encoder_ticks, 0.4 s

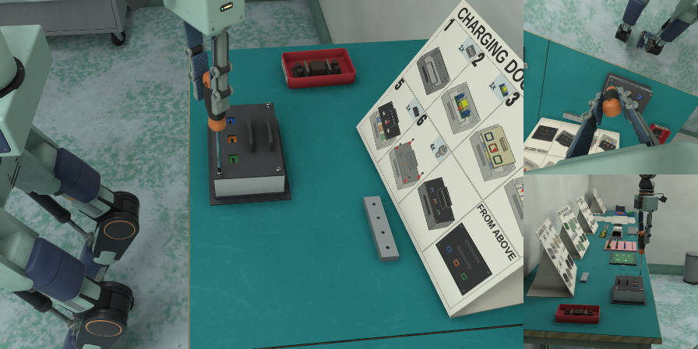R joints 10 10 -9 114 1 57 124, 412 -128 235, -1 0 -100, -59 81 0, 31. Torso joints 356. Base. Camera 435 -707 687, 6 67 -74, 100 -8 0
2167,2160,1950,3344,2065,2693,3461,31,356,0,0,2048

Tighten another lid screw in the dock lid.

2170,2151,1954,3338,2063,2702,3384,0,356,0,0,2048
